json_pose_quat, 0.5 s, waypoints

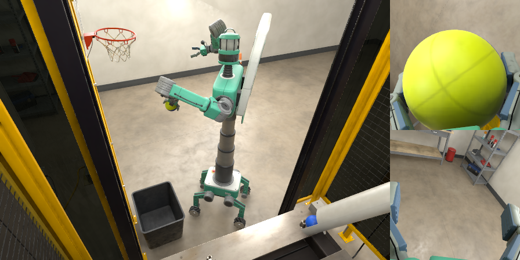R 428 -428 749, 96 17 -22, 20 -97 12, 116. L 464 12 483, 40 -39 -83, -91 -5 -41, 103. Base. Camera -185 1550 1591, 22 -74 -63, -96 -28 0
{"right": {"position": [0.428, -0.428, 0.749], "rotation": [0.016, -0.771, -0.117, -0.625], "gripper": 0.116}, "left": {"position": [0.464, 0.012, 0.483], "rotation": [0.009, -0.663, 0.691, -0.289], "gripper": 0.103}, "base": [0.000, 0.000, 0.000]}

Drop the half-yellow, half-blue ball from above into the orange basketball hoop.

{"right": {"position": [0.428, -0.427, 0.749], "rotation": [0.016, -0.771, -0.118, -0.625]}, "left": {"position": [0.499, 0.035, 0.676], "rotation": [0.019, -0.712, 0.600, -0.365], "gripper": 0.094}}
